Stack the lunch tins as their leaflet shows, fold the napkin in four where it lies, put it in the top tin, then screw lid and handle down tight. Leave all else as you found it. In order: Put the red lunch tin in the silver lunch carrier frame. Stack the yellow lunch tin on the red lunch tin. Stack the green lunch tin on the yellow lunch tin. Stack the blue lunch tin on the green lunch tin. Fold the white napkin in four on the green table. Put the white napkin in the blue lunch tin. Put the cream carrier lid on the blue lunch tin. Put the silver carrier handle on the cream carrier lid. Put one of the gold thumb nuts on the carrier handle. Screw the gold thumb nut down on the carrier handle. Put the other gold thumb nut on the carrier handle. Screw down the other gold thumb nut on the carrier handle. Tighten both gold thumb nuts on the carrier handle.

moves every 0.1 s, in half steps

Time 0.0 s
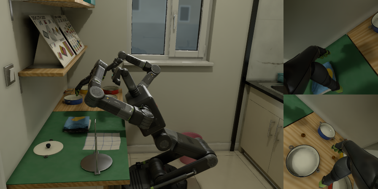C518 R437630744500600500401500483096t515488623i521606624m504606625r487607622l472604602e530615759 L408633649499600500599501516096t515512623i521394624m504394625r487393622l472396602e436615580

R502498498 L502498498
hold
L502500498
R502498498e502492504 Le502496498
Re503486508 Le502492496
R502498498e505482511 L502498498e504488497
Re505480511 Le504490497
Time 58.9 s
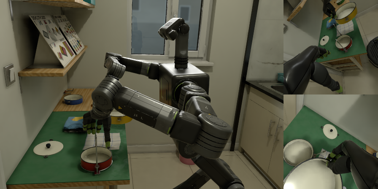C518 R456617532519598498402519510000t515541624i521553625m504552624r487547621l472550610e460567609 L469603437500600501547501412096t515512623i521394624m504394625r487393622l472396602e549576395

hold
R501498506
Rr501500500
hold
hold
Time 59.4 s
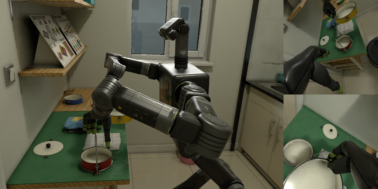C518 R456617532519598498402519510000t515541624i521552625m504552624r488548622l472550610e460567609 L469603437500600501547501412096t515512623i521394624m504394625r487393622l472396602e549576395

R500498496t504537478r500497498
R497498488
R495500475
R492502467e492496465
R491502459
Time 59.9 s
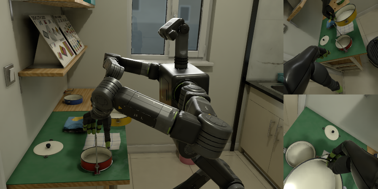C518 R455618527519598498402519510000t515541624i521552625m504552624r487547621l472550610e458567604 L469603437500600501547501412096t515512623i521394624m504394625r487393622l472396602e549576395

R489500456
R485502458
R479506459
R474506463
R470508466498500498500
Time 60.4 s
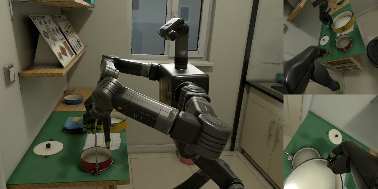C518 R450619516519598499402519510000t515541624i521552625m504552624r487547621l472550610e457568593 L469603437500600501547501412096t515512623i521394624m504394625r487393622l472396602e549576395

R463510475
R458512481
R455512487e500504484
R455510491
R456510495
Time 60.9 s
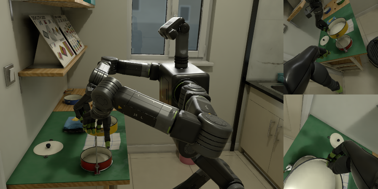C518 R439622511520598498403520510000t515541624i521552625m504552624r487547621l472550610e456570589 L469602437500600501547501412096t515512623i521394624m504394625r487393622l472396602e549575395

R462512495
R472506499
R484500500
R494498503
hold
hold
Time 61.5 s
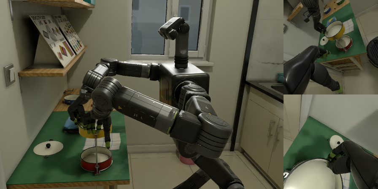C518 R432625510520598498402520510000t515541624i521552625m504552624r487547621l472550610e456572588 L469603437500600501547501412096t515512623i521394624m504394625r487393622l472396602e549576395

hold
Rm501493497
R502498502498500500500
R504500502
R504504502498502500500
R502504502
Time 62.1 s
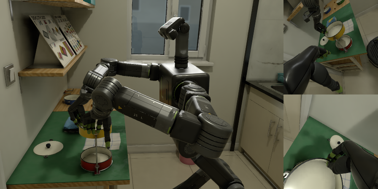C518 R432625510519598497402520510000t515541624i521552625m504552625r487547621l472550610e456572588 L469603437500600501547501412096t515512623i521394624m504394625r487393622l472396602e549576395

R502504502
R502504502
R504504502
R504504502
R504504502
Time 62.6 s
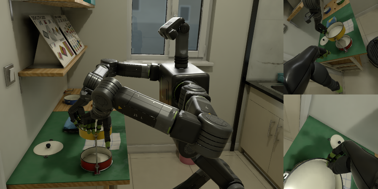C518 R432627510519598497402520510000t515541624i521552625m504552625r487547621l472550610e456573588 L469603437500600501547501412096t515512623i521394624m504394625r487393622l472396602e549576395

R502504502
R502504502
R502504502i497471482r501497499
R502504502
R502502502
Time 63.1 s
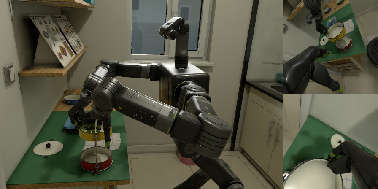C518 R432629510519598497402520510000t515541624i521552625m504552624r487547621l472550610e456574588 L469603437500600501547501412096t515512623i521394624m504394625r487393622l472396602e549576395

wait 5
R504496502
hold
hold
R504502502
R504508500
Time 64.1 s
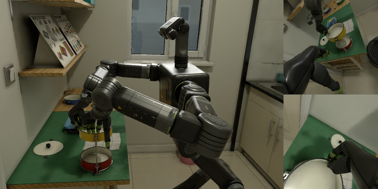C518 R432630510519598497402519510000t515541624i521552625m504552625r487547621l472550610e456574588 L469603437500600501547501412096t515512623i521394624m504394625r487393622l472396602e549576395

R504516500498502498500
R504520502
R502522502
R500524500500500500500e499506494
R500526500
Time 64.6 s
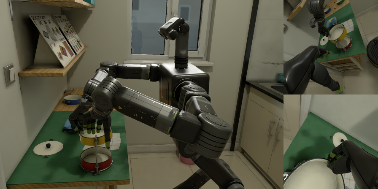C518 R432636509520598497403520511000t514541624i521552625m504552625r487548622l472550610e456577588 L469603437500600501547501412096t515512623i521394624m504394625r487393622l472396602e549576395

R500528502
R500528502
R500530504
R500530502
R500528502
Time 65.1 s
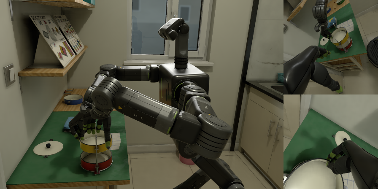C518 R432644509520598496403520511000t514541624i521552625m504552625r487548622l472550610e456581587 L469603437500600501547501412096t515512623i521394624m504394625r487393622l472396602e549576395

R504528502t505537479
R504524502
R504522502
R504522502
R504518502
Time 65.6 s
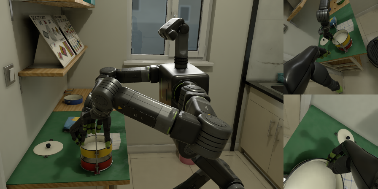C518 R432651509520598496403520511000t514541624i521552625m504552625r487547622l472550610e456586587 L469603437500600501547501412096t515512623i521394624m504394625r487393622l472396602e549576395

R502514504
hold
R502500502
hold
hold
R502498502
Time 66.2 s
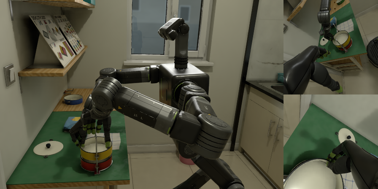C518 R432653509520598496403520511000t514541624i521552625m504552625r487547622l472550610e456587587 L469603437500600501547501412096t515512623i521394624m504394625r487393622l472396602e549576395

R502502502
R504506502
R504506502t506537479
R504504500
R502506500
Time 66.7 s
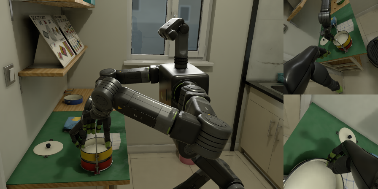C518 R432655509520598496403520511000t514541624i521552625m504552625r487547622l472550610e456588587 L469603437500600501547501412096t515512623i521394624m504394625r487393622l472396602e549576395

R504506502
R504506502e500498496
R504506500
R502506500
R502506500
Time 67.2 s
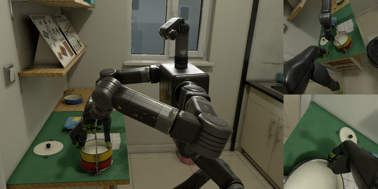C518 R432656509520598496403520511000t514541624i521551625m504552625r487547622l472550610e456588586 L469603437500600501547501412096t515512623i521394624m504394625r487393622l472396602e549576395

R502496502
hold
hold
hold
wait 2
Rt503522490i498484492m500496498r501498499
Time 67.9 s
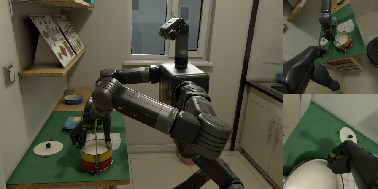C518 R432656509520598496403520511000t514541624i521551625m504552625r487547622l472550610e456588586 L469603437500600501547501412096t515512623i521394624m504394625r487393622l472396602e549576395

R504498500t500502500i500498500m500499500r500499500
Rt500499500i499501500m500501500r500501500l500501500
Rt499499500i498501500m500502500r500502500l500502500
Rt500499499i499501499m500502499r500503500l500503500
Rt500498499i499502499m500502499r500503500l500504500
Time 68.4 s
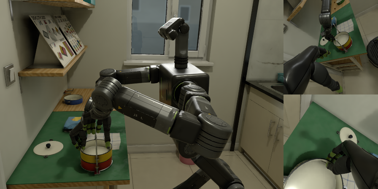C518 R432656509520598496403520511001t515539624i522555626m504554625r488550622l472552610e456588586 L469603437500600501547501412096t515512623i521394624m504394625r487393622l472396602e549576395

R502498502500500502500t500492500i500508499m500509500r500508500l500509500
Rt500487500i500516499m500515500r500518500l500517500
Rt500489501i500514500m500512501
Ri500507501r500512500l501510500
Rl501504500
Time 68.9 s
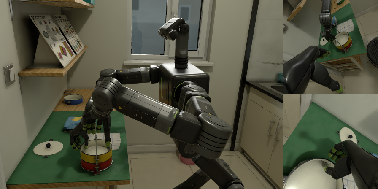C518 R432656509519598496403520511029t514526624i521570625m504569625r487568622l472570610e456588586 L469603437500600501547501412096t515512623i521394624m504394625r487393622l472396602e549576395

Rt500499500r500502500
hold
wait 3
R502496502
R502492502
R502482502
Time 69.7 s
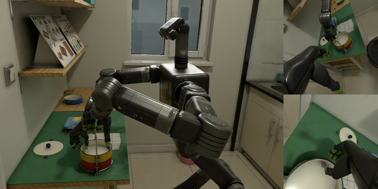C518 R432656509519598496403520511030t515525624i521570625m504569625r487570622l473571610e456588586 L469603437500600501547501412096t515512623i521394624m504394625r487393622l472396602e549576395

R500474502
R500466502
R498458502
R494452499
R486444498
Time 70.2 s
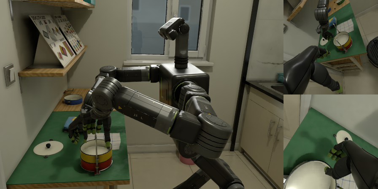C518 R431646509519598496403519511030t515525624i521570625m504569625r487570622l473571610e456584587 L469603437500600501547501412096t515512623i521394624m504394625r487393622l472396602e549576395

R484442498
R484446500e499466494
R486454500
R488464499
R494476499
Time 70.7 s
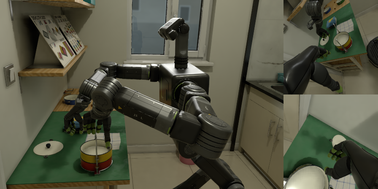C518 R427635508519598496403520511030t515525624i521570625m504569625r487570622l473571610e456577586 L469603437500600501547501412096t515512623i521394624m504394625r487393622l472396602e549576395

hold
hold
hold
R498500514
R496502530
R493502556
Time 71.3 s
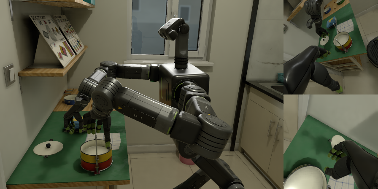C518 R426634511519598496403520511030t515525624i521570625m504569625r487570622l473571610e456577588 L469603437500600501547501412096t515512623i521394624m504394625r487393622l472396602e549576395

R491504575
R489504593e508498582
R488504603
R487502609500502500500
R487502611500504498500
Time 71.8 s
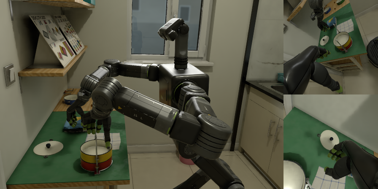C518 R423636534519598496403519512030t515525624i521570625m504569625r487570622l473571610e459577610 L469603437500600501547501412096t515512623i521394624m504394625r487393622l472396602e549576395

R491504610500504498500e534498589
R493506608500506500500
R495506606500506500500
R495508608500508500500
R495508610498508500500
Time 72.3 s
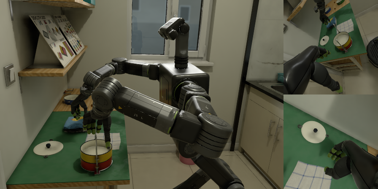C518 R421637558519598495403520516030t515525624i521570625m504569625r487570622l473571610e469578632 L469603437500600501547501412096t515512623i521394624m504394625r487393622l472396602e549576395

R499510611498508500500e556500573
R503512609500510500500
R505510609500510500500
R505516609500510500500
R501516605498508500500
